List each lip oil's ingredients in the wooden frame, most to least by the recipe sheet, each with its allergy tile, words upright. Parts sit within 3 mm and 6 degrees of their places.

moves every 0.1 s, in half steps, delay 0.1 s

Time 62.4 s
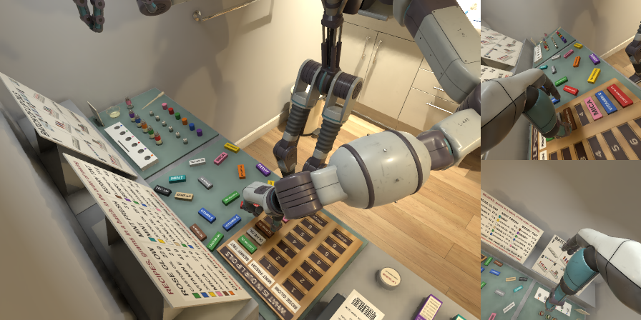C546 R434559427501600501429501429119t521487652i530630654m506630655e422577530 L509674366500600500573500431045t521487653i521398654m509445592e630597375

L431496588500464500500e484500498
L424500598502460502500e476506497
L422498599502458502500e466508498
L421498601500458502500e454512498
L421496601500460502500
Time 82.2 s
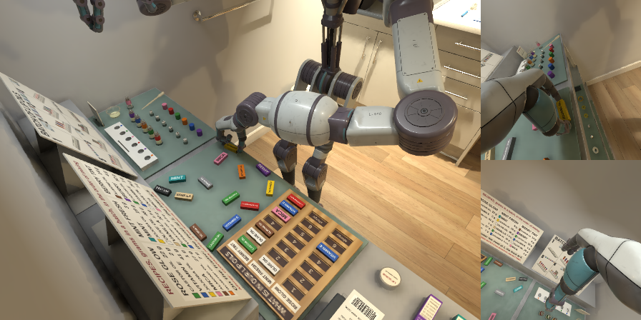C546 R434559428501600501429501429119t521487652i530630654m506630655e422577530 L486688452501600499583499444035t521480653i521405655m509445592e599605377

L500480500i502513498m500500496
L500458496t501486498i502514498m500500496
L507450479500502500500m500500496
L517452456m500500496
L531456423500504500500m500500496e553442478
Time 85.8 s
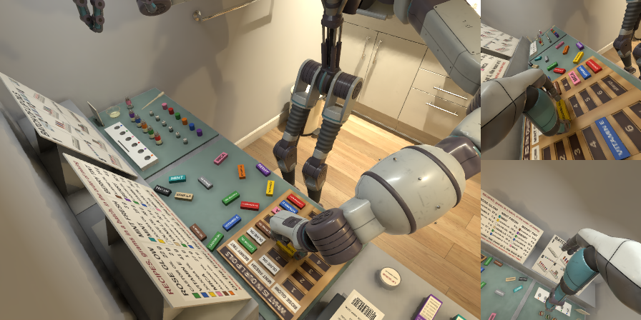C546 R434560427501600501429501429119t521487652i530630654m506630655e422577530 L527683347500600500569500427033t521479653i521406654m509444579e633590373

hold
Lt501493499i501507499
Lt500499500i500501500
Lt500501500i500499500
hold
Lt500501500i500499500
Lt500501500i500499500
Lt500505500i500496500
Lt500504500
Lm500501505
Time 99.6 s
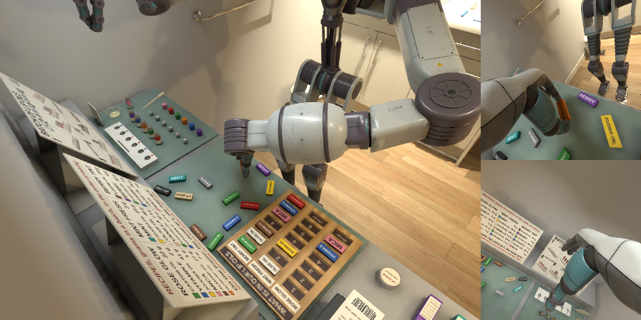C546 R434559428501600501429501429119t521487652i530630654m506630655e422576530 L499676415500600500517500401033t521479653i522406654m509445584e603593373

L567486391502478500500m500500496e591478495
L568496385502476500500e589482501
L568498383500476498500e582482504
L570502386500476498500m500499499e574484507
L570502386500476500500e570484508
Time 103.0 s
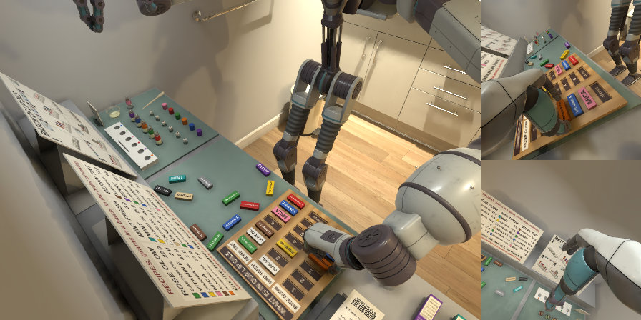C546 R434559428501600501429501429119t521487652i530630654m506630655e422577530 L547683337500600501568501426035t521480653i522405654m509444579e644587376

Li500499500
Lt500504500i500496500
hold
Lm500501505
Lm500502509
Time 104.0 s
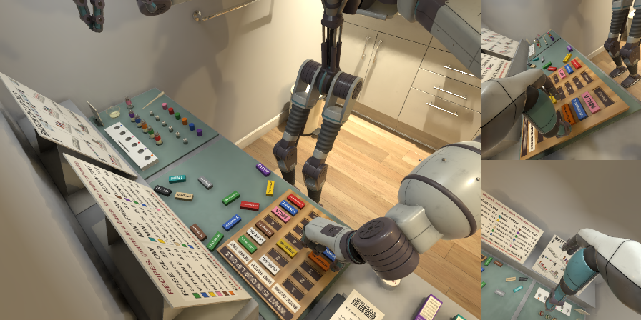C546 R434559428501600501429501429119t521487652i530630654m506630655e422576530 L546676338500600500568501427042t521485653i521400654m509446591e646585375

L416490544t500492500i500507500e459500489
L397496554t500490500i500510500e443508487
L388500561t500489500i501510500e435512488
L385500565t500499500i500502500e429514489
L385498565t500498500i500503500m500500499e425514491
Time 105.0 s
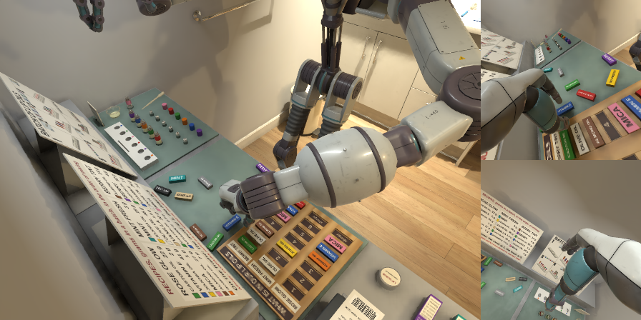C546 R434559428501600501429501429119t521487652i530630654m506630655e422576530 L493675367501600501568500426021t521471653i522414655m509446593e612589371

L478532512t500493499i501508499m500500497
L494524503t500498500i500501500m499500500
L498512502t500497500i500503500m499500500
Lt500502501i500496501m500500501
hold
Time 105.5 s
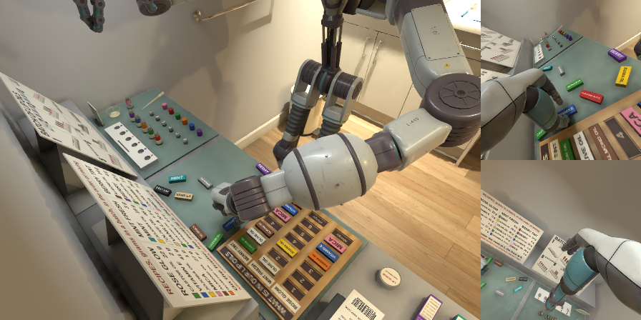C546 R434559427501600501429501429119t521487652i530630654m506630655e422577530 L488681370500600501568500426014t522467653i523418655m508446592e606593372

hold
L500512500500498500500
L502522500
L502526500
L500520498498500500500t500496500i500503500
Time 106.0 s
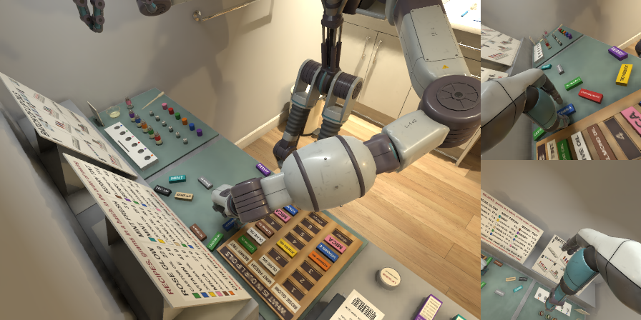C546 R434560428501600501429501429119t521487652i530630654m506630655e422577530 L488684370500600501568500427017t521469654i523415655m509446592e606595373

L500512500t500493500i500507500
L500508500
Lt500494500i501507500
Lt500495500i501506500
Lt500497499i501504499
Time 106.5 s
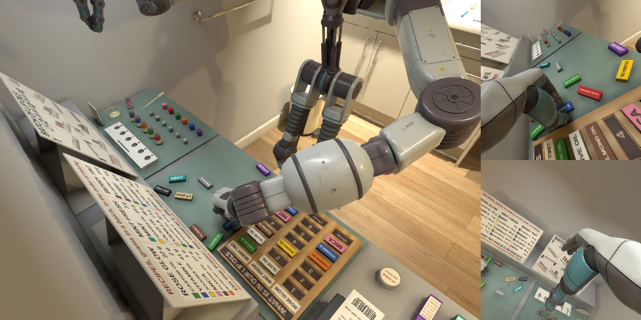C546 R434559428501600501429501429119t521487652i530630654m506630655e422577530 L488687370500600500568500427007t522462654i524422656m509446592e605596373

Lt500492497i501509497m500500498
Lt501487495i502513495m500501496
Lt502486496i502513496
L500488500t502486496i502513496m500500496e500488496
L500468500m500500496e505478495
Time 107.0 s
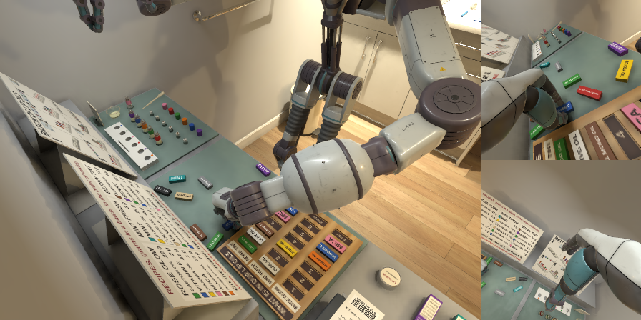C546 R434560427501600501429501429119t521487652i530630654m506630655e422577530 L488687370500600500568500427005t521461653i524424655m509447589e605596373

L510452499500492500500m500500496e527470491
L528448499500478500500m500500496e558466491
L555460497500458500500e595462493
L580470489500438502500m500500496e625454499
L592486491502430502500e632456508
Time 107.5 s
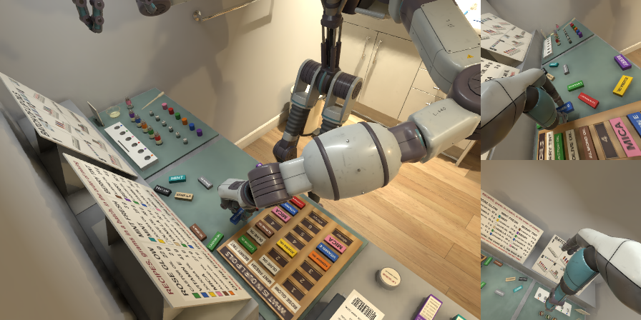C546 R433559428501600501429501429119t521487652i530630654m506630655e422577530 L496675369501600499584499445005t521461653i524424655m509446583e617588371

L585494494502434502500e615462512
L575496495502440502500m500498498
L571500496502444500500e592490523
L569498494500444500500e591510533
L571500494500442500500e586520537
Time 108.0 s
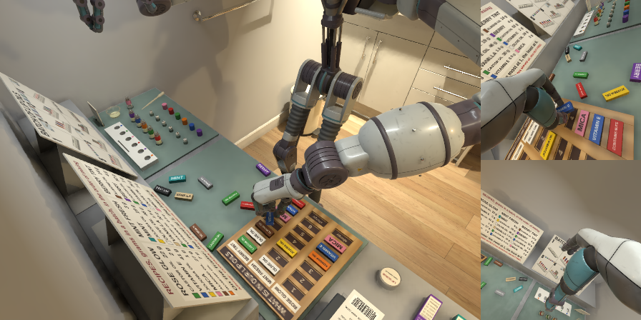C546 R434560428501600501429501429119t521487652i530630654m506630655e422577530 L518674367501600500600499501006t521461653i524424655m509444579e647579375

L575500493500440500500e580516538
L579502493500438500500
L578498489498436500500
L569510492498442498500
L557524493500452498500
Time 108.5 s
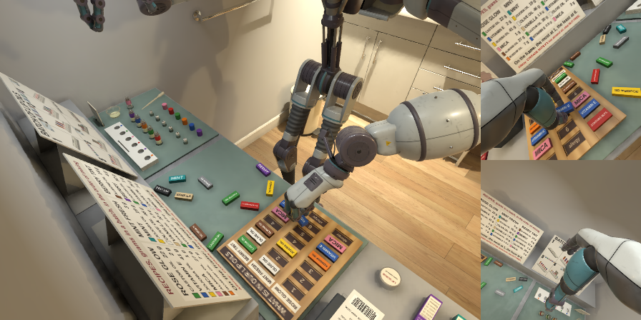C546 R434559428501600501429501429119t521487652i530630654m506630655e422576530 L539674365500600500583500555006t521461653i524424655m509444579e668581384

L537534494500468500500
L521536496498484500500
L508526499
L502512500500498498500t503486496
hold
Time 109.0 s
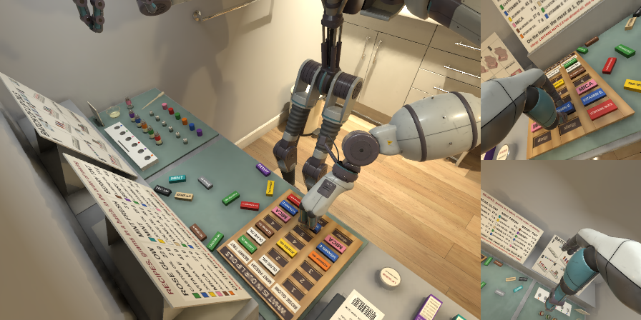C546 R434560427501600501429501429119t521487652i530630654m506630655e422577530 L547682364500600500570500571006t521461653i524424655m509444579e672582387

hold
L500502500
L500506500
L500506500
L500506502
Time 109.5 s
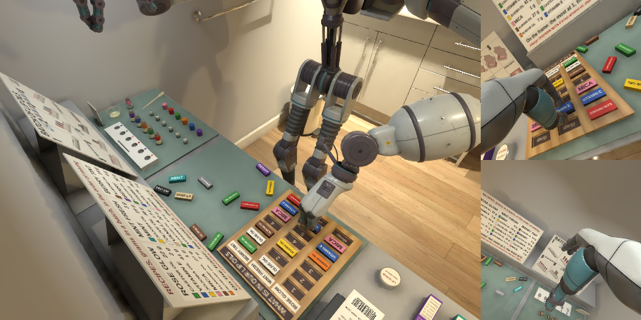C546 R434560428501600501429501429119t521487652i530630654m506630655e422576530 L547683364501600500570499571006t522461653i524424655m509444579e672583387

L500504502
L500504500
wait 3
Lt501493498i501507498
Lt500501500i500501500
Li500499500
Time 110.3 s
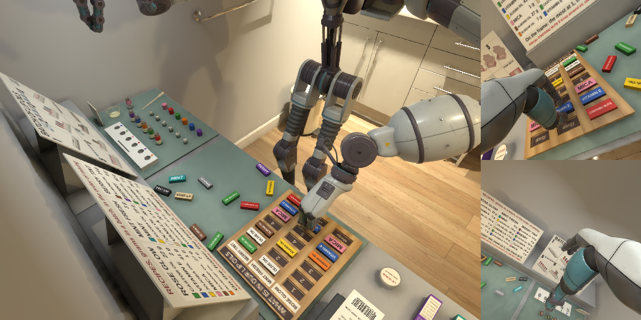C546 R434559427501600501429501429119t521487652i530630654m506630655e422576530 L546683364501600500570499571006t522461653i524424655m509444579e671583387

hold
Lt501500500i500499500
Li500499500
Lt500504500i499495500
Lt500505500i499495500
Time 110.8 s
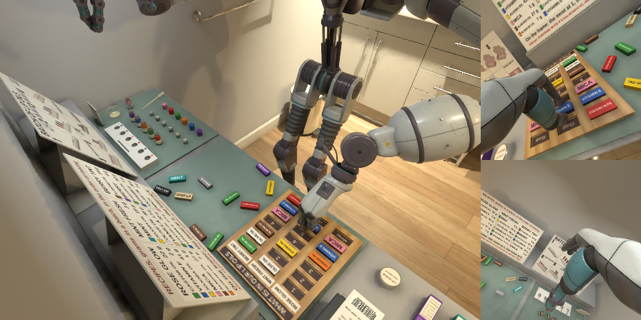C546 R434560428501600501429501429119t521487652i530630654m506630655e422576530 L546683364501600500570499571009t522463653i524422655m509444579e671583387

Lt500503500i499495500
Li500498500m500501506
L500488500m500500507
L500468500m500500507
L488456499500498500500i500501500m500500503
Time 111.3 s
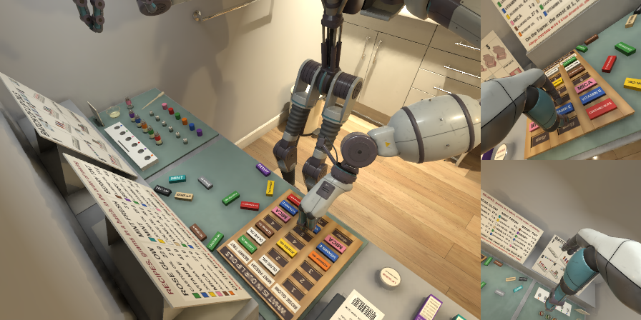C546 R434560427501600501429501429119t521487652i530630654m506630655e422577530 L546683364501600500570499571016t522467653i523416655m509445584e672583387

L468460496500496500500m500500503
L436474492500494498500t499497500i500504500m500501506
L403488486500492498500t499496500i500506500e416538464
L379498483500490500500t500496500i501506500e390550461
L367502484498488500500t500496500e378552463
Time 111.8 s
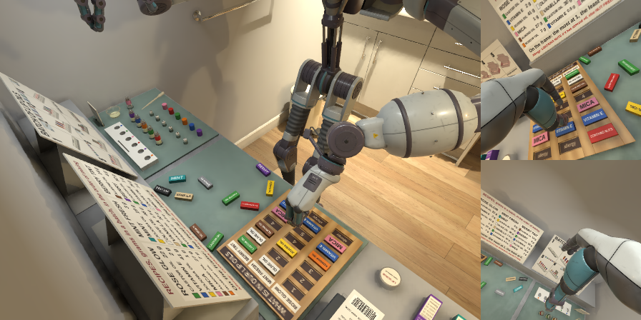C546 R434559428501600501429501429119t521487652i530630654m506630655e422576530 L534674362501600500567499574011t521465653i523420655m509446592e662586382

L365500484498488500500t500501500e369550470
L365498484498488500500t500497499i500505499m500500499e368544478
L369498484498488502500t500499500i500501500m500500501e369540486
L375500487498488502500i500501500e372534495
L391508487498488502500t501496499i501504499m500500499e387528501
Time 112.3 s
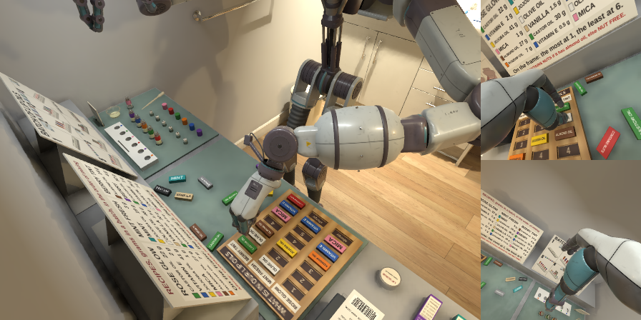C546 R434559428501600501429501429119t521487652i530630654m506630655e422576530 L498674358501600501558499581004t521461653i524426655m509446592e627599375

L415516490498492502500t500499500i500499500m500499500
L448528494498496500500
L474532497
L492526497498498502500
L498514500
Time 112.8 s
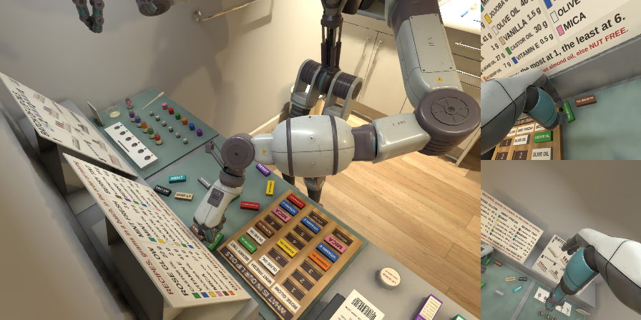C546 R433560428501600501429501429119t521487652i530630654m506630655e422577530 L478678356502600501553498585004t522460653i524425655m509445593e606605376

L500504500
hold
hold
hold
L500508500
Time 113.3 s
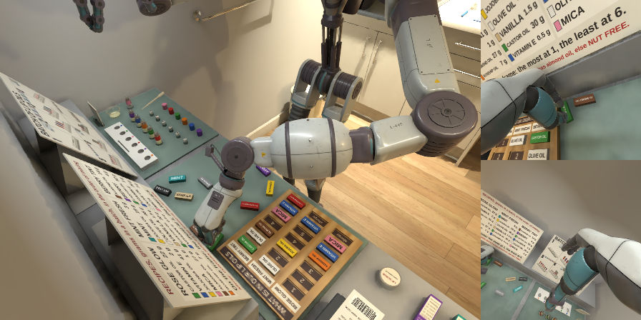C546 R434560428501600501429501429119t521487652i530630654m506630655e422577530 L478681356501600500553499585005t522460653i524425655m509445593e606606377

L500518500
L500518500
L500512500
L500506500
L502504502
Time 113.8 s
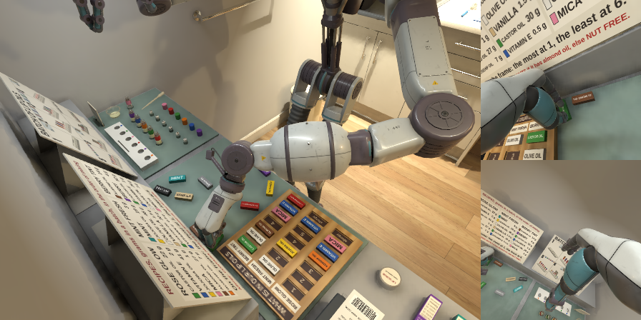C546 R434559427501600501429501429119t521487652i530630654m506630655e422577530 L478684356501600500553500585005t522460653i524425655m509445593e606608378

L505504507i500499500
L508504513
L510504515
L512504518
L512504518i499500500e508496499
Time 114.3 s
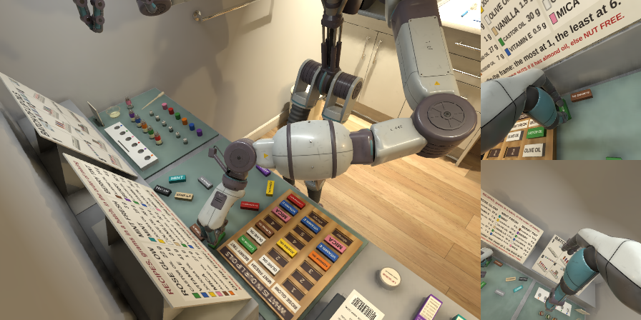C546 R434560428501600501429501429119t521487652i530630654m506630655e422577530 L479684358500600500552500585005t522460653i524424655m509445593e607608378

L512504518e508496497
L510504517e508498499
L510502515i500501500
L507496509
L502490502t500502500i500498500
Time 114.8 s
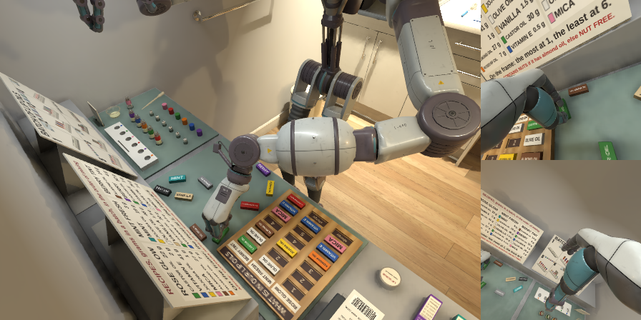C546 R434559428501600501429501429119t521487652i530630654m506630655e422577530 L482684362501600500553500585005t522460653i524423655m509445593e610607377

L495486491t500506500i499494500
L490488485t500509500i499491500
Lt500511500i499490500
Lt500511500i499489500
L500500500t500511500i499489499
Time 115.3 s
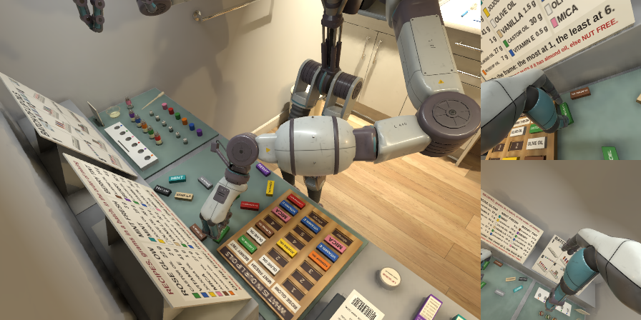C546 R434560428501600501429501429119t521487652i530630654m506630655e422577530 L481682361501600500553499585021t521471653i523413655m509445593e609607377

Lt500511500i499489499
Lt500511500i499490500
hold
hold
hold
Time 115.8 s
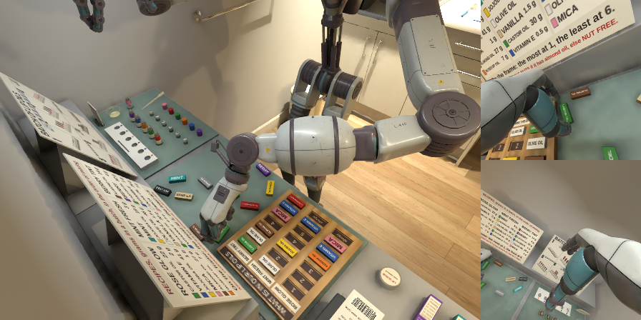C546 R434559428501600501429501429119t521487652i530630654m506630655e422577530 L481682361501600500553500585044t521486653i521398655m509445593e609607377

L500512500
L500522498
L502526500
L500522500t500497500i500502500
L500514500t500493500i500505500
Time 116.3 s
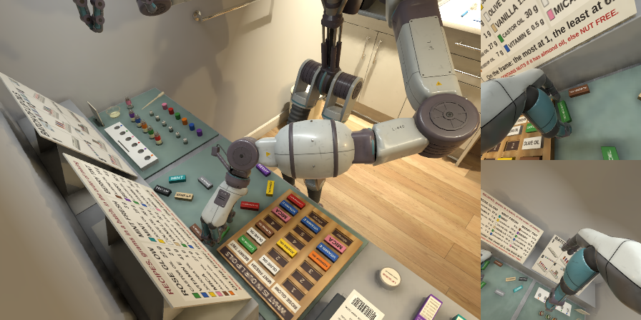C546 R434560428501600501429501429119t521487652i530630654m506630655e422577530 L481685361501600500553499585045t521487653i521398655m509445593e609608378

L500506500t500490500i501508500
L500502500t500495500i500505500
Lt500497500i501505500
Lm500501499
Lt500492499i501510499m500501496
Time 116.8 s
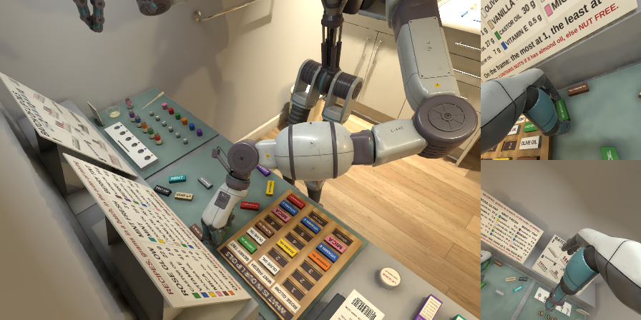C546 R434559428501600501429501429119t521487652i530630654m506630655e422577530 L481687360501600500553500585034t521480653i522404655m509445593e609609378

L500498500t501487498i501514498
L500480500m500500496
L502458498500498500500t501485498i502515498m500500496e505478491
L519448490500488500500m500500496e515474490
L543452479500474500500m500500496e525480491
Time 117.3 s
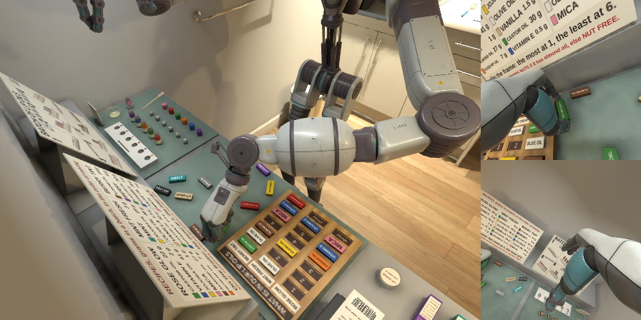C546 R434559427501600501429501429119t521487652i530630654m506630655e422577530 L481681360500600500551500586032t521479653i521406655m509446587e609607377

L573464466500456500500m500500496e537486494
L594476453500440500500e542492499
L609488445500430498500m500500496e544496501
L618498444500426498500e542500503
L620502444500426498500e540500505
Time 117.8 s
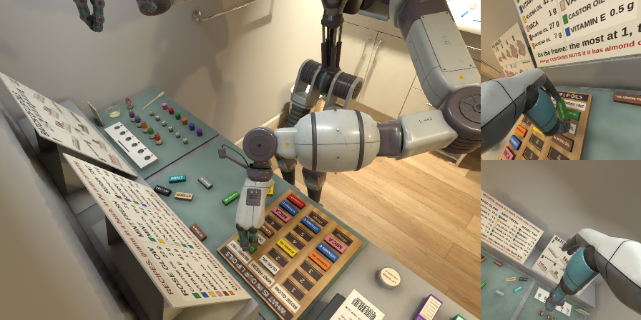C546 R434559428501600501429501429119t521487652i530630654m506630655e422576530 L505674349499600500503500600032t521479653i521406655m509446581e620604376

L616500441500426496500m500498499e536498504
L614502443500428496500e530500504
L607506448500434496500e526502503
L586514458500446496500e518504504
L560526469500460496500
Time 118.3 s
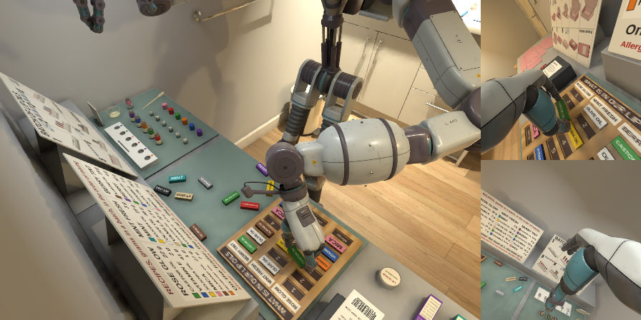C546 R434560428501600501429501429119t521487652i530630654m506630655e422577530 L535675335500600500443499582033t521479653i521406655m509444579e631604377

L534536482500476498500
L517534492500490498500
L504520498
L502506500
hold
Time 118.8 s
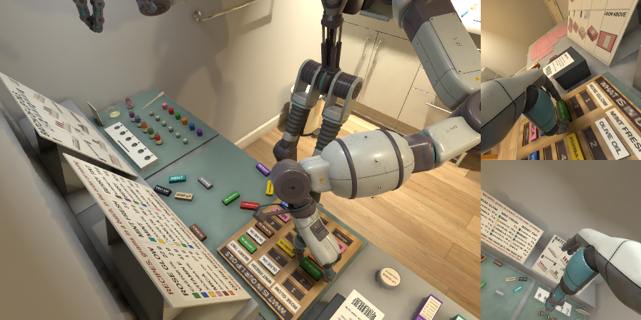C546 R434559427501600501429501429119t521487652i530630654m506630655e422577530 L541682332500600501431500572033t521479653i521406655m509444579e632606379

hold
L500504500
L500506500
L500506500
L500504500
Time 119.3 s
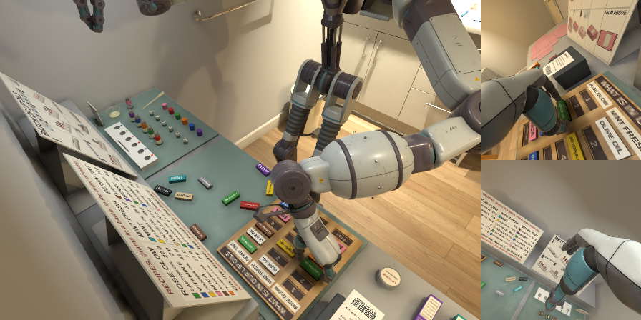C546 R434560427501600501429501429119t521487652i530630654m506630655e422577530 L542682332501600501431500572033t521479653i521406655m509444579e632607379

L500504500
L500504500
hold
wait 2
Lt501493499i501507499
Lt500499500i500501500
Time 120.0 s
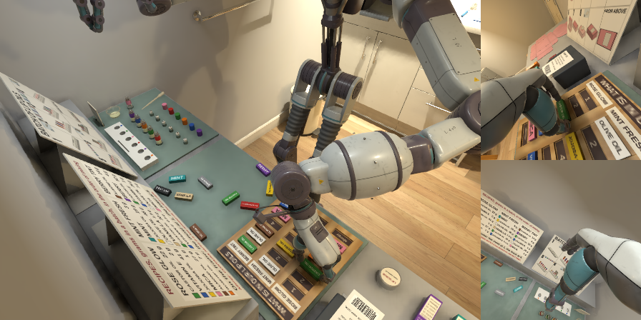C546 R434559427501600501429501429119t521487652i530630654m506630655e422577530 L542683332501600501431500572033t521479653i521406655m509444579e632607379

Lt500501500i500499500
hold
Lt500501500i500499500
Lt500501500i500499500
Lt500505500i500495500m500500501
Lm500501506
Lt500503500m500502509
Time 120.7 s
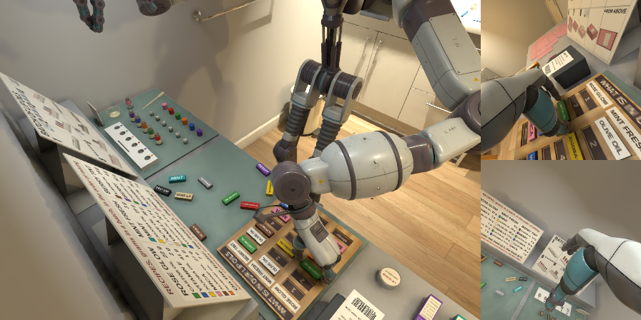C546 R434560428501600501429501429119t521487652i530630654m506630655e422577530 L542683332501600501431500572041t521483653i521401655m509444580e632607379

Lm500502509
L500490500m500500507
L500470500
L497456510498502500500t500501500i500498500m500500503
L490458529500510500500
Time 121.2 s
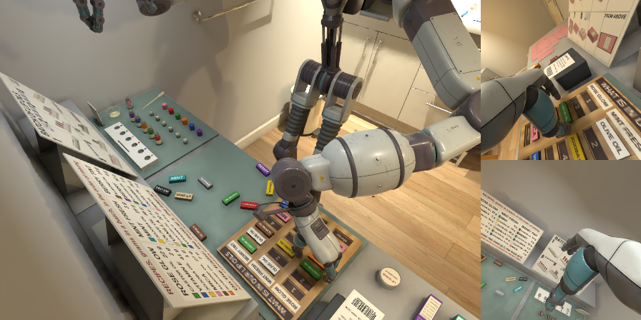C546 R434559427501600501429501429119t521487652i530630654m506630655e422577530 L542679332501600500431500572043t521485653i521399655m509445592e632606379

L483472556500520500500t500501500i500499500e512486497
L476486582500530498500e512490499
L470498599500538498500e510500501
L465502609502542500500e508506503
L464502613502542500500e502508504
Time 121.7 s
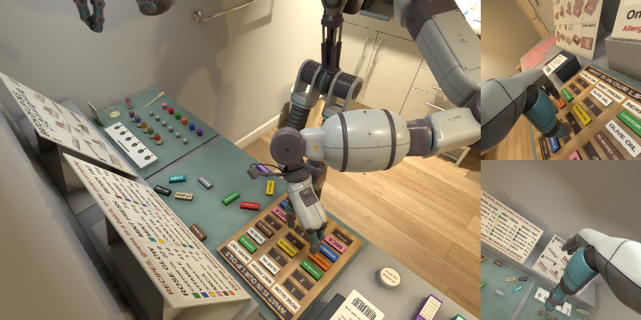C546 R434560428501600501429501429119t521487652i530630654m506630655e422577530 L536674352502600499452501588044t521486653i521397655m509446593e635604378

L462498612502542500500e496508503
L464500615502544500500e492510503
L466502615502544500500e488514503
L467498611502542500500e482514502
L467500605502540500500e478514501
